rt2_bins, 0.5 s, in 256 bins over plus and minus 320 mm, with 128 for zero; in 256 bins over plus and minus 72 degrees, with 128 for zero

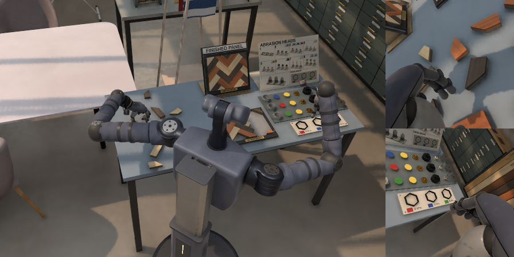R 572 -254 361, 0 0 -100, 100 0 0, 96, tips 15 -12 123, 21 106 124, 4 106 125, -13 107 122, -28 104 102. L 283 572 54, 1 0 -100, -80 61 -1, 48, tips 15 -15 124, 24 -78 125, 7 -78 125, -10 -40 66, -21 -39 60. Base. Camera -859 -386 1530, 61 34 -72, 52 -85 5

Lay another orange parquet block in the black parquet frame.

0 128 128 128 128 128 128 0 128 128 128 128 128 128 128 128 128 128 128 128 128 128 128 124 136 123 128 129 124 128 128 128 128 128 128 128 128 128 128 128 128 128 128 128 128 128 128 128
